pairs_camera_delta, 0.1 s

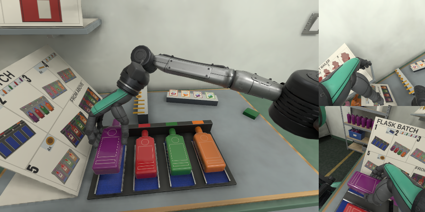R -127 90 381, 5 98 21, -99 7 -8, 52, tips 14 12 124, 21 79 125, 4 79 125, -12 79 122, -27 78 109. L -128 -286 279, -4 65 76, 9 76 -65, 96, tips 15 12 123, 21 -106 124, 4 -106 125, -13 -107 122, -28 -104 102. Base. Head -6 29. Camera 424, 1 -80 -60

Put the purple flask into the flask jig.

R: position x=-11 y=+25 z=+11 rotation rx=-2.2 ry=-2.1 rz=+0.2 grip=-15 thumb thumb_x=-1 thumb_y=+32 thumb_z=-7 index index_x=+0 index_y=-16 index_z=-2 middle middle_x=+0 middle_y=-10 middle_z=-2 ring ring_x=+0 ring_y=-4 ring_z=-1 little little_x=+0 little_y=-2 little_z=+0 | L: position x=+0 y=+0 z=+0 | base forward=+0 left=+0 turn_left=+0.0
